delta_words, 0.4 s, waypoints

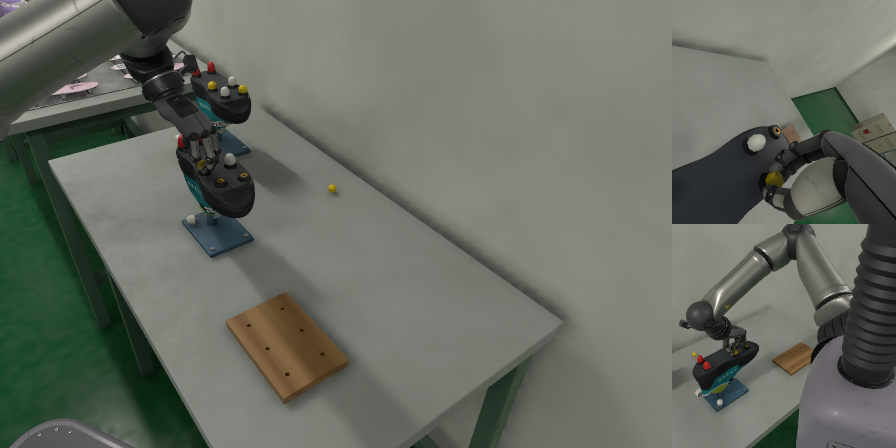R -209 434 731, 0 100 1, 77 0 -64, 10, tips 13 27 104, 20 49 105, 5 50 105, -9 34 52. Base. Camera 619, 1 61 80, 100 -2 0

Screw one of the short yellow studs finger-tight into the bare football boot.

R left 1 cw 61 close 10t502515495i498493498m500492497r500501497 B500500500
